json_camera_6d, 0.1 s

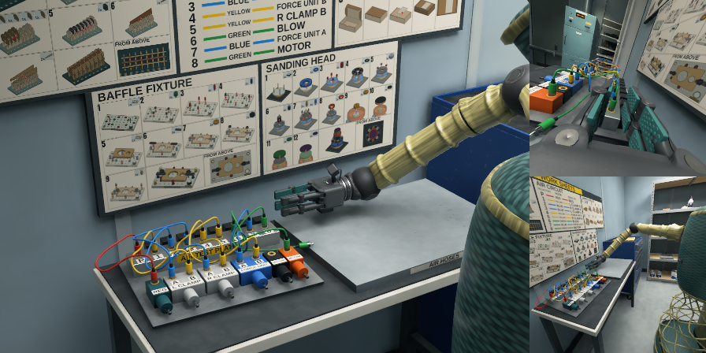R 49 64 1892, -91 20 -36, -41 -36 84, 25. Base. Camera 931, -2 -91 -41
{"arm": {"position": [0.049, 0.064, 1.892], "rotation": [-0.037, -0.911, -0.411, -0.414, -0.361, 0.836], "gripper": 0.025}, "base": [0.000, 0.000, 0.000]}

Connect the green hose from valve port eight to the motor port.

{"arm": {"position": [0.071, 0.043, 1.891], "rotation": [-0.077, -0.902, -0.425, -0.405, -0.361, 0.840], "gripper": 0.025}, "base": [0.000, 0.000, 0.000]}
